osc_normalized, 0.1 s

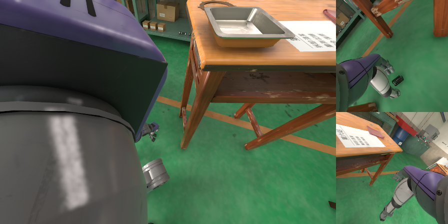R 511 -48 759, 0 0 -100, 100 0 0, 96, tips 15 -12 123, 21 106 124, 4 106 125, -13 107 122. L 268 405 65, -20 0 -98, -84 -51 18, 53, tips 15 -12 124, 23 -80 126, 6 -80 125, -10 -40 66. Head 66 57. Camera 235 63 872, 22 49 -84, 91 -41 0

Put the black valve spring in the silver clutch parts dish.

[0.000, 0.000, 0.000, 0.000, 0.000, 0.000, -1.00, 0.000, 0.000, 0.000, 0.000, 0.000, 0.000, 0.000, 0.000, 0.000, 0.000, 0.000, 0.000, 0.002, 0.009, -0.016, -0.010, -0.069, -0.006, -0.06, 0.000, 0.014, 0.003, 0.000, -0.009, 0.002, 0.000, -0.011, 0.002, -0.006, 0.000, -0.002, 0.000, 0.000]
